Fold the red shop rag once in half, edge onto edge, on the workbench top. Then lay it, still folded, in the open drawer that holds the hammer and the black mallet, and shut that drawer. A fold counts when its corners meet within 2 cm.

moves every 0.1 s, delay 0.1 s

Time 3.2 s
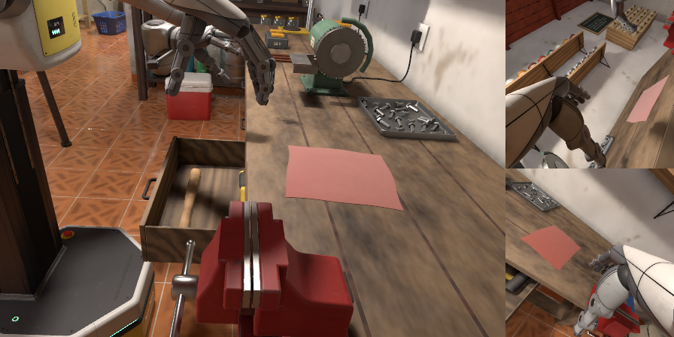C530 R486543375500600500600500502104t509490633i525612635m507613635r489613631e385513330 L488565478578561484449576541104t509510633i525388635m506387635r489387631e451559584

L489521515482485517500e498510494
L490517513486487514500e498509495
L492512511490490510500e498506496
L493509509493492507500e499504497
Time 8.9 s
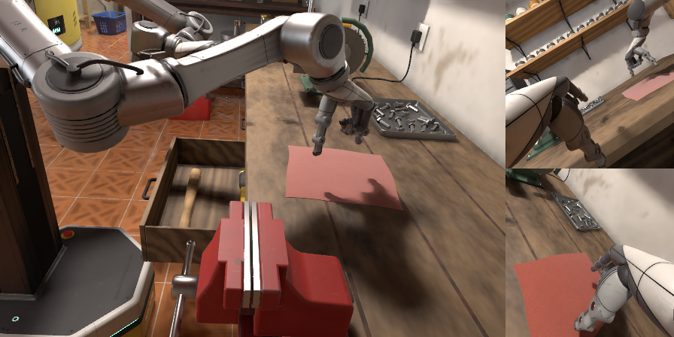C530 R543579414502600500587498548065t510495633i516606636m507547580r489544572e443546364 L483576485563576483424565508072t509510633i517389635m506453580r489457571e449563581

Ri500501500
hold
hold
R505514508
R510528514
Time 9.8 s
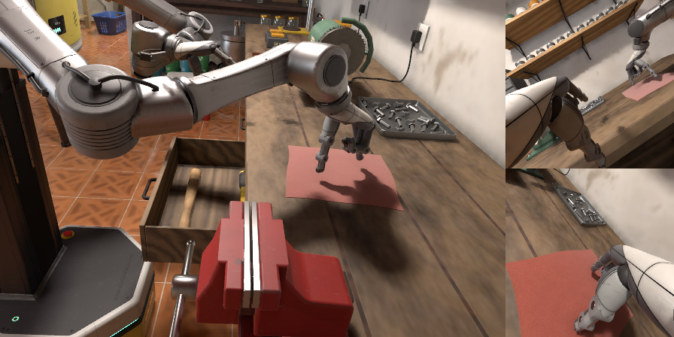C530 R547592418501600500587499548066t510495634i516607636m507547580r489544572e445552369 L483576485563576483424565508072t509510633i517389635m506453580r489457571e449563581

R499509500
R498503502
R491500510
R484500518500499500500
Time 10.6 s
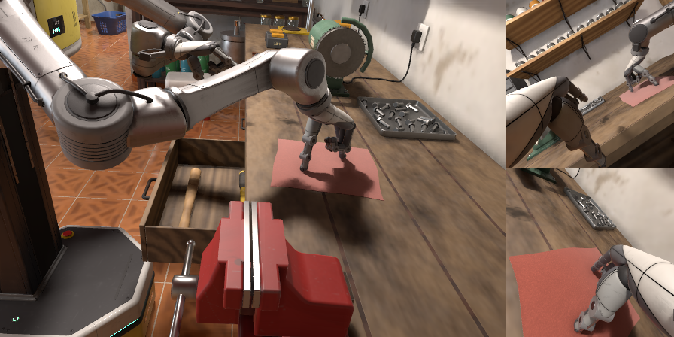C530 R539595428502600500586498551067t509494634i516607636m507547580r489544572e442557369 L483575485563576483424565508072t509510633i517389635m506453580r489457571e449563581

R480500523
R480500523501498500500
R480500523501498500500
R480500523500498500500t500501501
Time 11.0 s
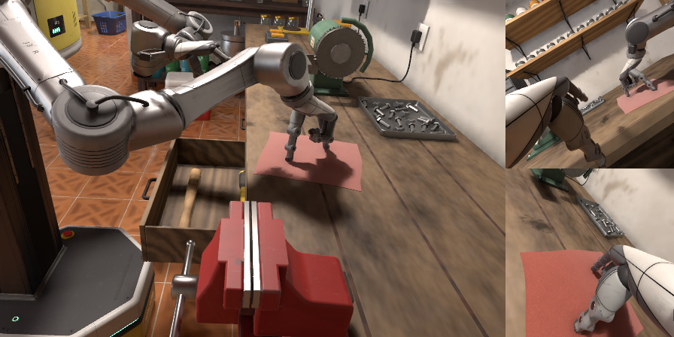C530 R531595439502600501584498554067t509494634i516607636m507547580r489544572e441560371 L483575485563576483424565508072t509510633i517389635m506453580r489457571e449563581

R480500522500498500500
R481500523501498500500t500502500
R481501523501498500500e502505505
R480501523500498500500t500501500i500499500
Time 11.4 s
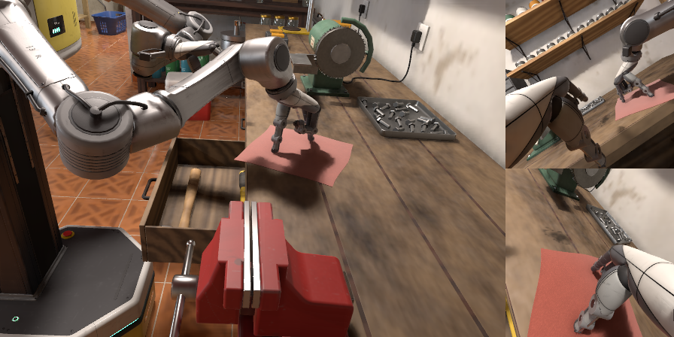C530 R524595448502600500583498556067t509494634i516607636m507547580r489544572e441563372 L483575485563576483424565508072t509510633i517389635m506453580r489457571e449563581

R480500522500497500500t500506501i500493501m500500499r500500499
R481500521t500509502i500490502m500500496r500500497
R488501513t500507501i500494501r500500497
R495501506t499503500i500499500m500500497r500500497
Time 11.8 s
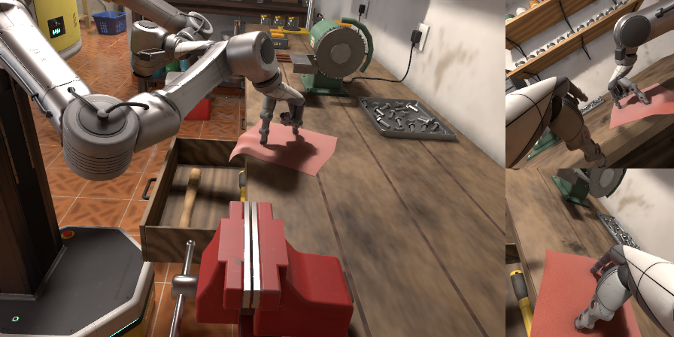C530 R517595456502600500581498558059t510499635i516600637m507547577r489544569e442565374 L483575485563576483424565508072t509510633i517389635m506453580r489457571e449564581

Rt499500500i500502500m500500497r500500497
Rt499499500r500501498
Ri500502499m500499500
Rr500500501
Rm500500502
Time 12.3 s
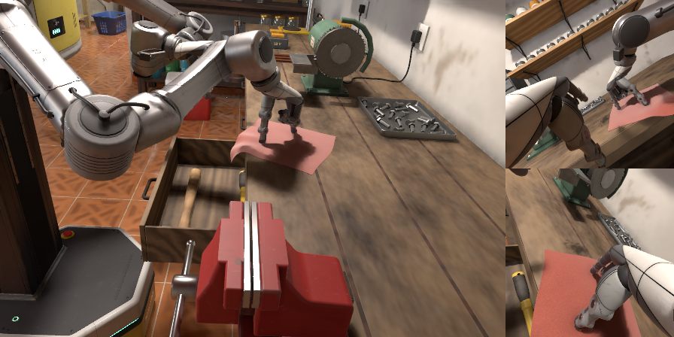C530 R517595457502600500581498559060t510498635i516602636m507547575r489545566e442565375 L483575485563576483424565508072t509510633i517389635m506453580r489457571e449564581

R497501501500497501500
R496501501499493502500t499496499i500505500m500500505r500499504
R496501501499491501500
R496501501500490501500i501504500
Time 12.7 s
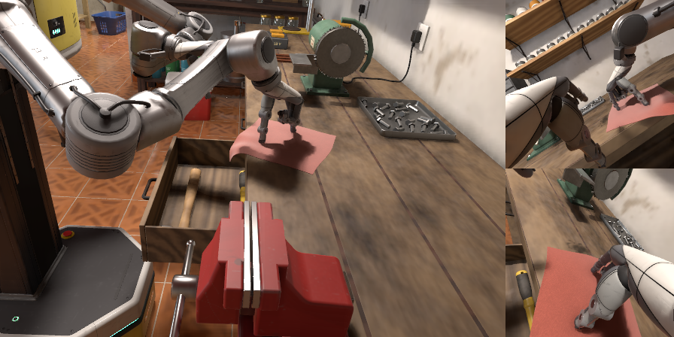C530 R517595457500600499578500563062t510497634i515605636m507547577r489544568e443563374 L483575485563576483424565508072t509510633i517389635m506453580r489457571e449564581

R495501501500490501500t500499500
R495501501500490500500i502499500
R495501501500490500500t500501500
R495501500500491501500i502499500
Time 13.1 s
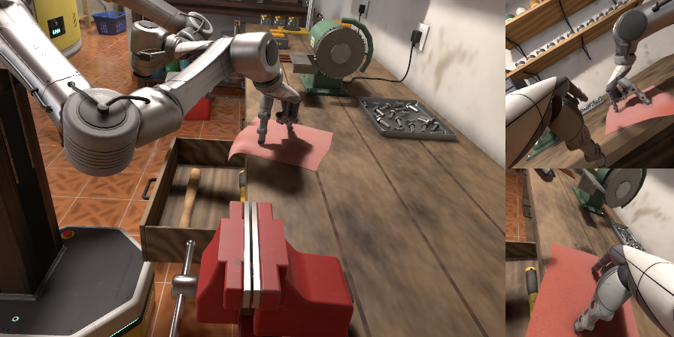C530 R515595457501600500567499575067t509494634i515608635m507547580r489543571e443561372 L483575485563576483424565508072t509510633i517389635m506453580r489457571e449564581

R495501500499491501500i502500499
R495501501499490501500i502501499
R495501501499489501500i502501498
R495501500499490501500i502504498
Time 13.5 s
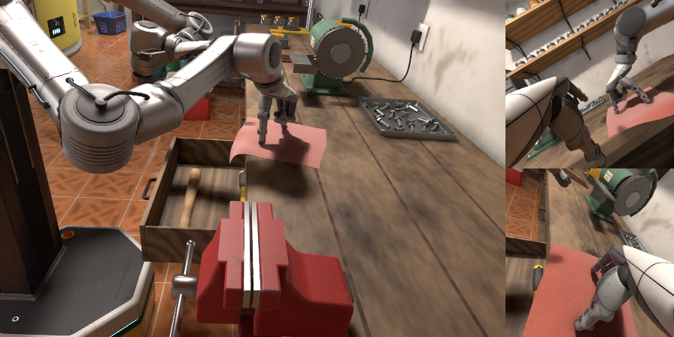C530 R514595457501600500557499582065t510495634i516605636m507547580r489543571e443559372 L483575485563576483424565508072t509510633i517389635m506453580r489457571e449564581

R496501500499494501500i502504497
R498500500500497501500
R499500500i500501500
Ri499498502
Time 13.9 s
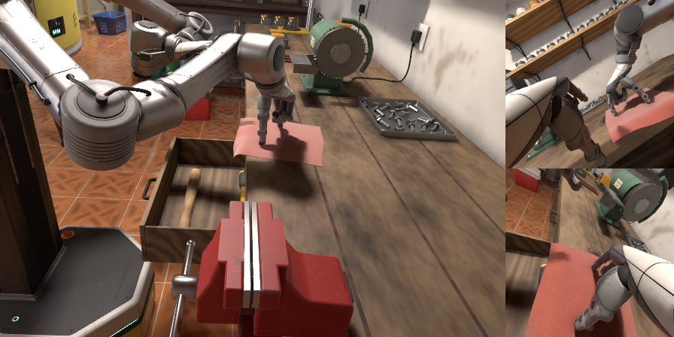C530 R512595457500600500549500587067t510495634i518610633m507547580r489543571e444558371 L483575485563576483424565508072t509510633i517389635m506453580r489457571e449564581

hold
Rt500499500i499496502
Ri499496501
R500501500501499500500i498496501
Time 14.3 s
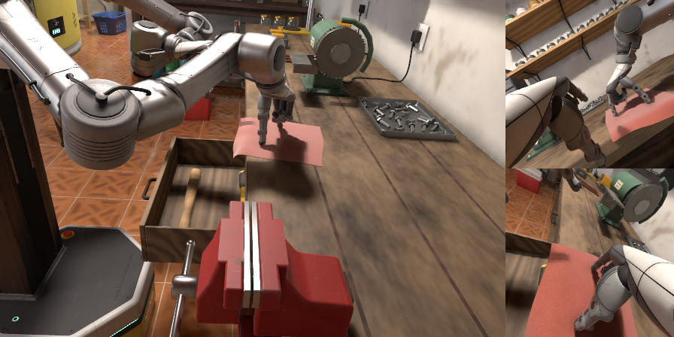C530 R512595458500600500548500588067t509495634i517609635m507547580r489543571e444558371 L483575485563576483424565508072t509510633i517389635m506453580r489457571e449564581

R501501499501497499500
R502501498500494499500i499497501
R503501498500493500500t500501500
R503501498500492500500
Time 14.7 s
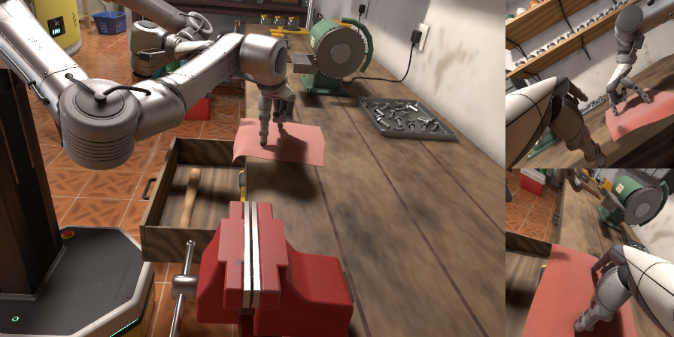C530 R513595457501600501543499590067t509494634i515607636m507547580r489543571e444557371 L483575485563576483424565508072t509510633i517389635m506453580r489457571e449564581

R503501498500492500500t500502500
R503501498500492500500
R502501499500494500500i501498500
hold
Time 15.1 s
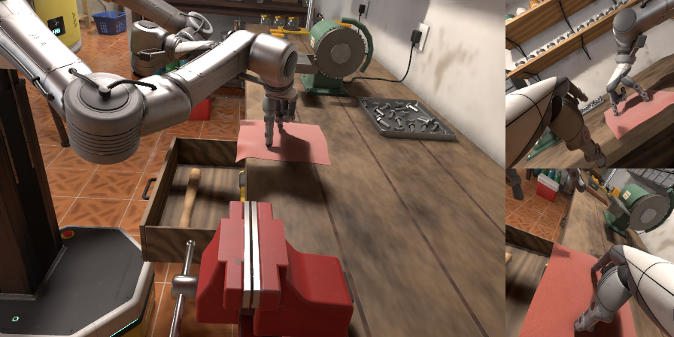C530 R514595457501600501533498594066t509494633i515607636m507547580r489543571e446555372 L483575485563576483424565508072t509510633i517389635m506453580r489457571e449564581

Ri501498499
Rt500502501
hold
Ri500501501
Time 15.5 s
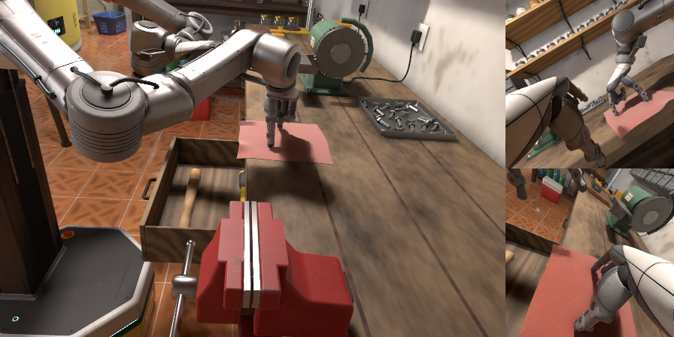C530 R515595456501600501531499595065t509495634i516605635m507547580r489543571e446555372 L483575485563576483424565508072t509510633i517389635m506453580r489457571e449564581

R498501499i500502500
R495501499500500500500i500502500
R494494499i500501500
R495480498
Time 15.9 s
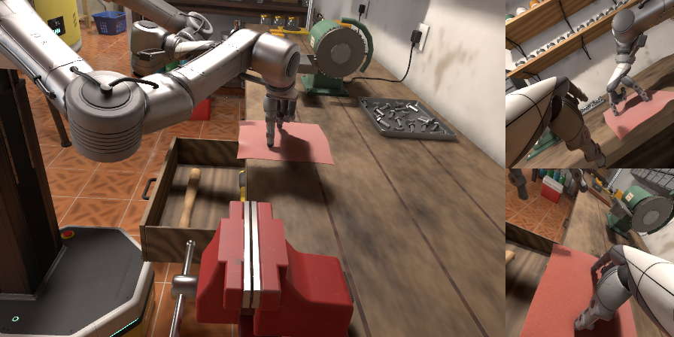C530 R514595456501600501531499595065t510496634i516607635m507547580r489543571e446555372 L483575485563576483424565508072t509510633i517389635m506453580r489457571e449564581

R495474496502503499500t500499500i500498501
R492480493505508498500t500504501i500493502m500500499
R489488490507512497500t500499500i500499500m500501500
R487493488508514496500t500502499i500499499
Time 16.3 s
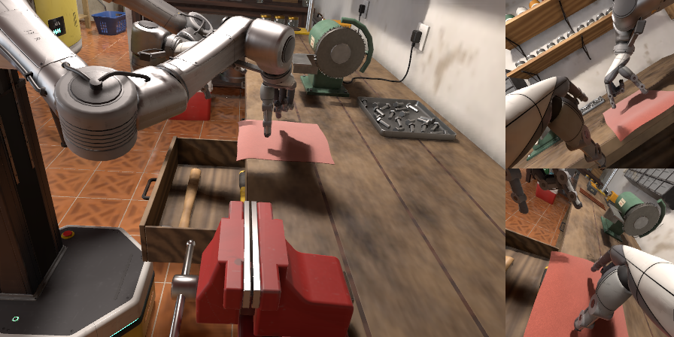C530 R511587454504600505539494592061t510497635i516603637m507547580r489543571e441554365 L483575485563576483424565508072t509510633i517389635m506453580r489457571e449564581

R487496487509515495500t499506501i500495501m500500499r500500499
R486497487510515495500t500498499i500502499m500499500r500500501
R485497488509514495500t500499499i500499499r500500501
R485497488509515495500t500500499m500500501
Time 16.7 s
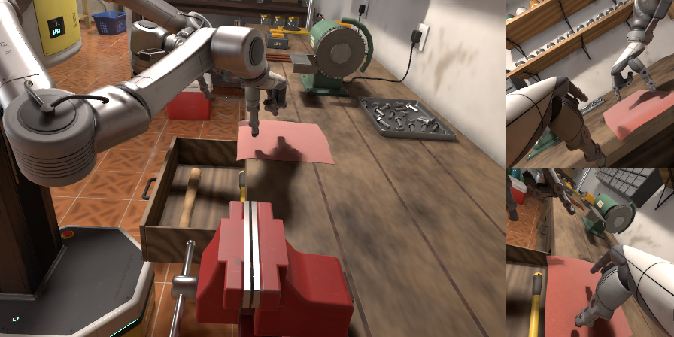C530 R506585449514598516557479580060t510498634i516603636m507547580r489543571e427561357 L483575485563576483424565508072t509510633i517389635m506453580r489457571e449564581

R486497488509515495500t501503500i500496500
R486497488509515495500t501505500
R486497488509515495500i500496500
R486498488509515496500t501504500i500497500
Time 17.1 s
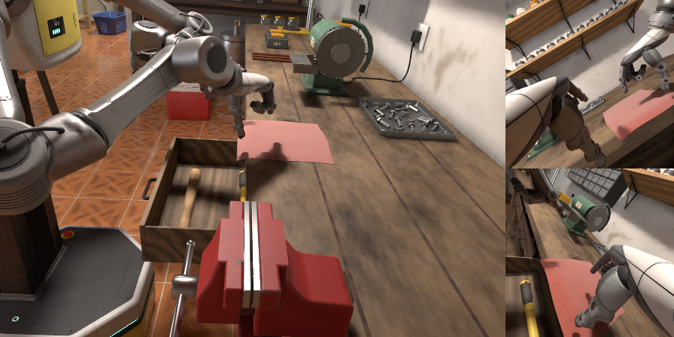C530 R501583445526593525570465562055t511502634i516599636m507547580r489543572e411573355 L483575485563576483424565508072t509510633i517389635m506453580r489457571e449564581

R486498489509515496500i500499500 L498502499500500499500t501496501i500502501
R486499489509515495500t500511500i500490500m500500498r500500498 L498508494500500496500t500492502i499506502m500500499
R486501490509516495500t500501500i500499500m500500499r500500499 L497513490501500494500t500498500i499501500m500499500
R486503491508516495500t500502500i500498500m500500501 L497513489501500493500t501497500i500503500
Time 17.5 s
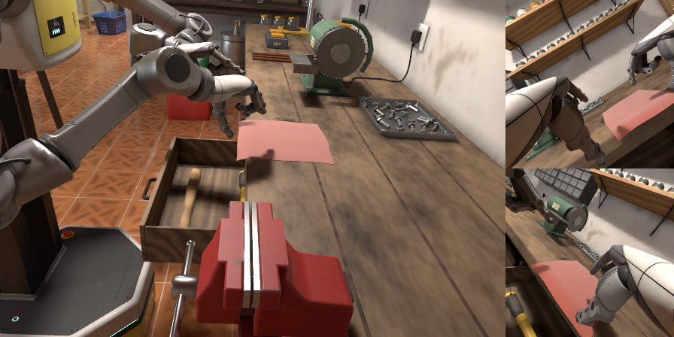C530 R496582441537588530578454542047t511507634i516595636m507547580r489543571e400583358 L483577484565574483426567508067t509506634i516392636m506453580r489457571e449565580

R487505492507514493500t500501500i500499500m500500501r500500501 L497513490500500493500t501495499i500503499
R486507493506512490500t500508500i500490500m500500499r500500499 L498513490500500494500t501495500i500506499
R485511493504509487500t500501500i500499500m500500499r500500501 L498514490500500494500t501495500e500507490
R485515494501507484500t500501500i500498500 L498514491500500494500t501495500i500506499
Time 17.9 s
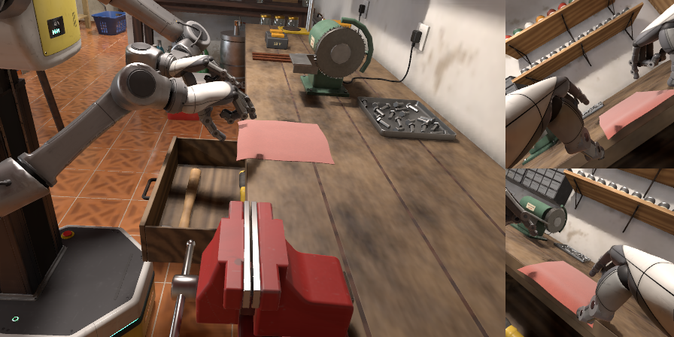C530 R491583437552580530579441520041t512511634i516589636m507547580r489543571e382599371 L482583479572568483433574508058t510500634i516400636m506452580r489457571e447571575

R486518495500506483500i500502500m500500501r500500501 L499515491501501493500t501493500i500504500
R487521496500506482500t500501500 L500519491501501492500t501496500i500505500m500501500
R488523497499505482500i500499500 L502522492500500490500t501496500i500505500e497510489
R488525498499505482500i500498500 L504524493500500490500t501496500i500505500e498509489
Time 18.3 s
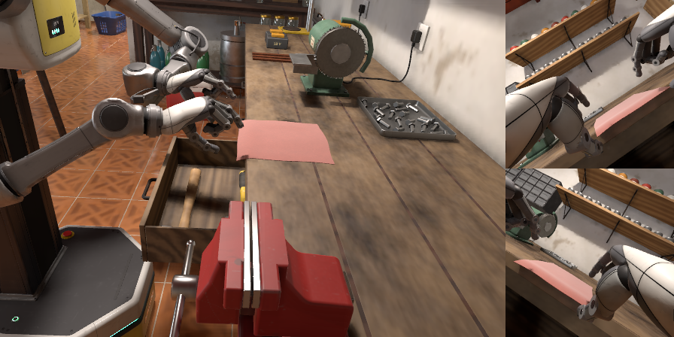C530 R486591434575562524561422513039t512512634i516589636m507547580r489543572e353610395 L482591474580558483443582509047t511494634i516407635m506453580r489457571e446576569

R490520499500504486500t500508499i501490499m500500498r500500498 L504518495500500492500t501496500i500504500
R494510500500502493500t500501500i500500499m500500501r500501500 L502508498t501496500i500503500
Ri500503500m500500501r500500501 L500501500t501496500
R500501500m500500501r500500501 Lt500498500i500503500
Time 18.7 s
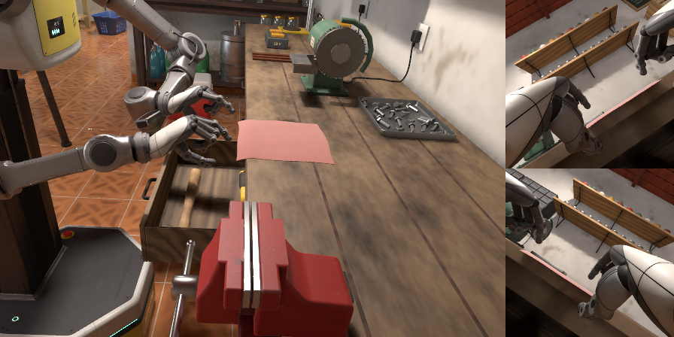C530 R483597433584550519548413512034t513516634i516585635m507547580r489544571e345611408 L484597472585550483451587508040t512489634i516412635m506453580r489457571e445578567

Rt500499500 Lt500493500i501509500m500500497r500499498
Lt500501500i500499500m500499500r500499500
Lt500501500i500498500m500500501
R498499500 Lt500502500i500495500
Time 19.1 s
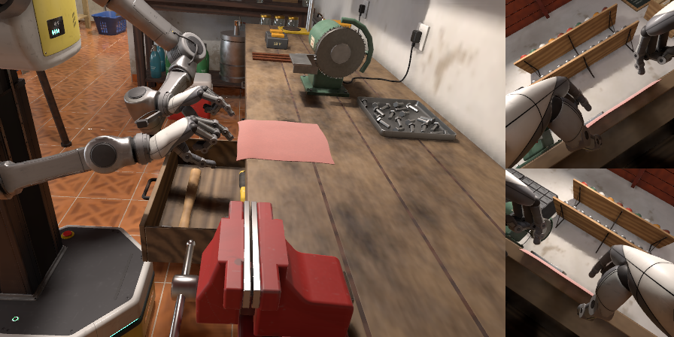C530 R483597433584550519549413512037t513514634i516588635m507547581r489543572e345611408 L484597472585550483451587508033t513484634i517417636m506453579r489456570e445578567

Li500498500
hold
hold
hold
R509504501 L509505502
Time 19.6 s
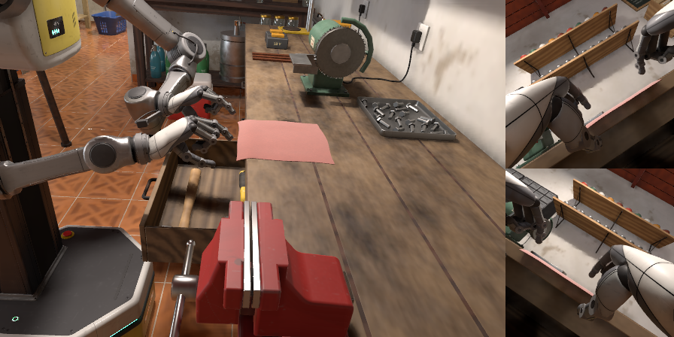C530 R483597433584550519549413512037t513514634i516588635m507547581r489543572e345611408 L484597472585550483451587508037t513487634i517412636m506453581r489456571e445578567

R518508501 L518509503
R522508501 L522509502e504494501
R521506500 L521506502e506493500
R519503500 L519502501e505493500
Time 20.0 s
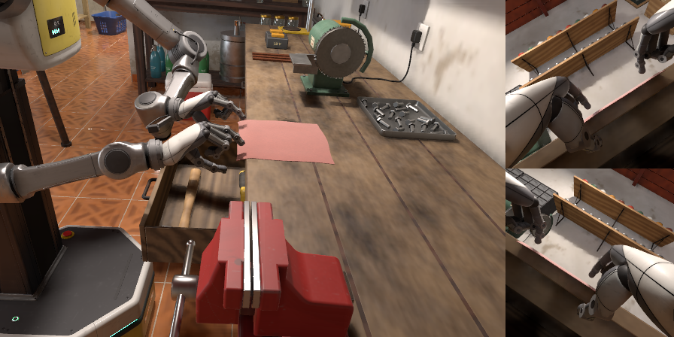C530 R492601433584550519549413512037t513514634i516588635m507547581r489543572e354613409 L493601473585550483451587508037t513486634i517412636m506453581r489456571e447576567

R516499501i500498500 L516500502i500502500e504494501
R508496501t501504500i500495500 L508497502t501496500i500505500
R499496501t501505500i500495500 L499496501t501495500
R495495501t501508500i500495500 L496495500t501492500i499505500
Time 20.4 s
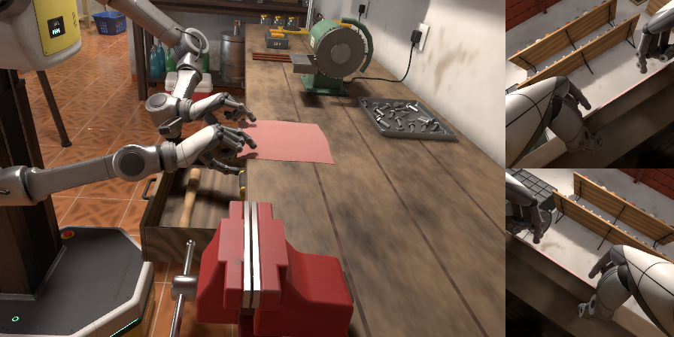C530 R497600433584550519549413512033t513516634i516585635m507547581r489543572e358614408 L497600473585550483451587508034t513484634i517416636m506453581r489456571e448574568

R496495501t501508500i500494500 L496496500t502492500i500506500
R497496500t502508500 L496496500t501492500
R497496500t501508500i500494500 L496496500t501492500i500506500
R496496500t502508500i500492500 L496496500t502491500i500508500
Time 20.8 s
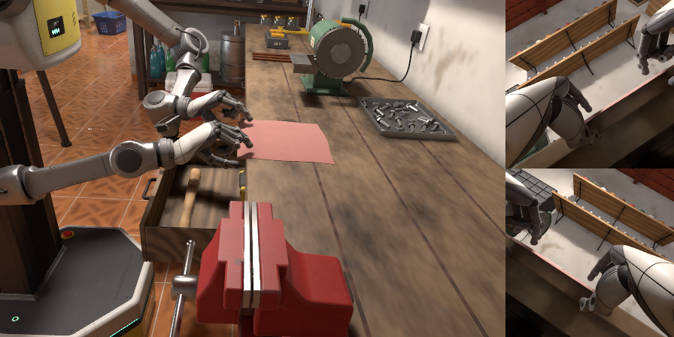C530 R495599433584550519549413512019t515527634i517577636m507547580r489543572e357613408 L496599473585550483450586508019t515474634i517422636m506453580r489456571e448574568

R496496500t501503500i500494500 L496496500t501492500
R496497500t501504500i500493500 L496496500t501492501i500507500
R497497501i500495500 L497496500t500498500i500506500
Rt500503500i500494500 Lt500497500i500506500
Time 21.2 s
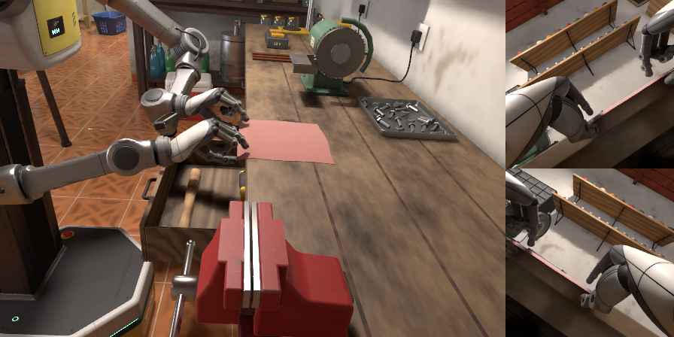C530 R494598433584550519549413512010t515532634i517570636m507547580r489543572e356613408 L495597473585550483451586508007t516465635i517430636m506453580r489456571e448574568

Rt500504500i500495500 Lt500498499i500503499
R499499500i500494500 Lt501492498i501506498m500500498r500500499
Rt501504500i501494500 Lt500498500i500503500m500499500r500501500
Rt501504500i501494500 Lt500498501i500502501
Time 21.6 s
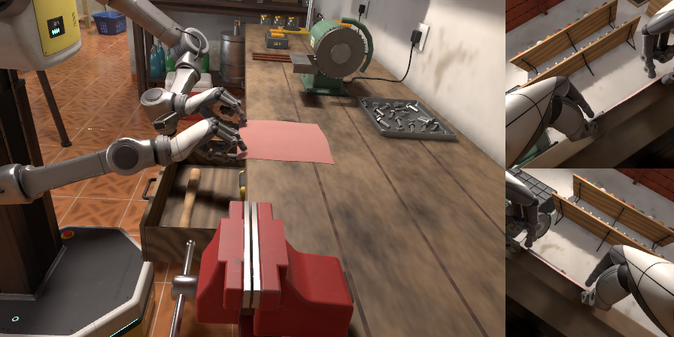C530 R494597433584550519549413512003t516536634i517563636m507547580r489543572e356613408 L494597473585550483451587508000t517460633i517437634m506453579r489456571e448574568

Rt501504500i501494500 Lt500499501i500502501m500500501
Rt501504500i501494499 Lt500497500i500505500
Rt501505500i501493498 Lt501495500i501506500
Rt501506500i500495499 Li501506500
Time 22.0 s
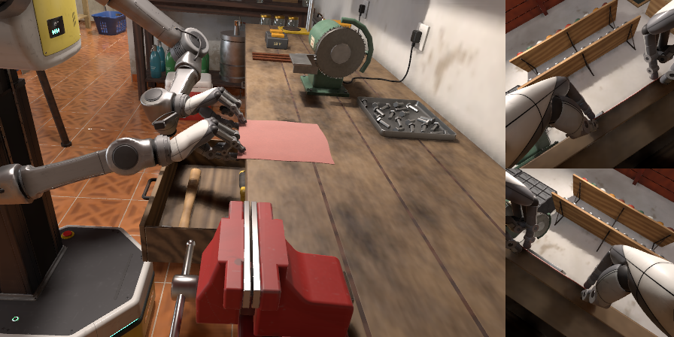C530 R494597433584550519549413512000t517539635i518559636m507547580r489543572e356613407 L494597473585550483451587508000t517459635i517440636m507453580r489457571e448574568

Rt501507499i500497499 Lt501494500i501507499
Rt501509499 Lt501492499i500503499
Rt501505499i501495499 Lt501492498i501508498
Rt501511496i502488496m500500498r500500499 Lt502486495i503516495m500500498r500499498
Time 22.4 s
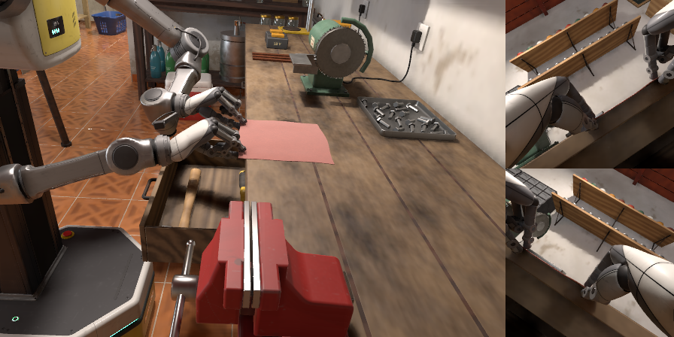C530 R494597433584550519549413512000t517542636i517561637m507547580r489543572e356613407 L494597473585550483451587508000t517458636i517439637m507453580r489457571e448574568

Rt502517494i503480493m500500496r500500497 Lt502481493i504523492m500500496r500500497
Rt502522492i504477491r500500497 Lt503478492i504524491r500500497
Rt502521492m500500497r500500497 Lt503479492m500500497r500500497
Rt502521492m500500497r500500497 Lt502479492m500500497r500500497
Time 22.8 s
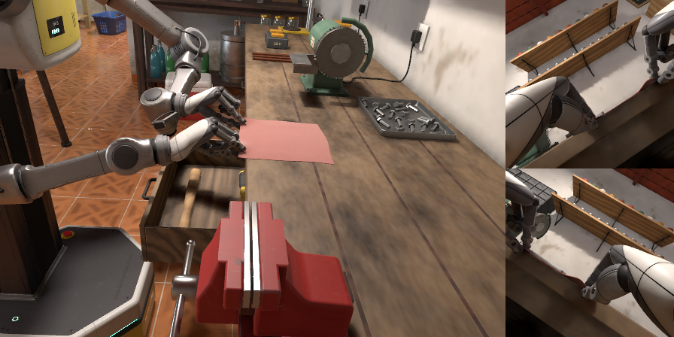C530 R494597433585550519548413512000t517542635i517559637m507547576r489544568e356613408 L494597473585550483451587508000t517458636i517442636m507453576r489457567e448574568

R499500500500500501500t502521492m500500497r500500497 L499501501500500501500t503478492m500500497r500499497
R501496500499500507500t502521492m500500497r500500497 L500497501500500508500t502479492m500500497r500499497
R503492501499500515500t502521492m500500497r500501497 L502492501500500515500t502480492m500500497r500499497e505490507
R504490500499501519500t502521492m500500497r500501497 L504490501499500519500t502480492m500500497r500499497e507487507
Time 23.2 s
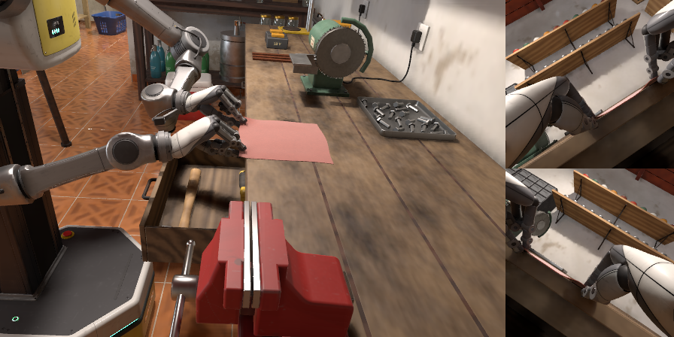C530 R494596433581556519554417512000t517542635i518559637m507547573r489544565e358613405 L495596473581556483445583509000t517456635i517441636m507453573r489456564e448573569

R504489500499500520500t502521492m500500497r500501497 L504490501499500520500t502480492m500500497e506488507
R504488501498500520500t503520492m500501497 L504489501499500519500t502480492m500499497r500499498e506488505
R505488501498500520500t502520492r500501498 L504488501499499519500t502480492r500499499e507487504
R507487502498500519500t502520492m500501498r500502499 L507487501499499519500t502480492r500499499e508485503
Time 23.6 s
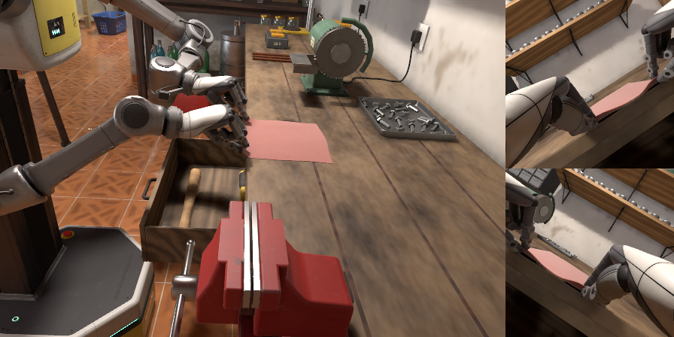C530 R496592433559579519578439511000t517542635i518558636m507548569r489545561e377607385 L497593473559579483421561508000t517457635i517442636m507452568r489454561e452567572

R510485501498500519500t502520493 L510484501499500519500t502480492m500499499e510481503
R513483501498500520500t502521493 L513483502498500519500t502480493e512477503
R516482501498500520500t502521493 L515483503498500519500t502480493
R517482502498500520500t502520492 L517482503499500519500t502480492
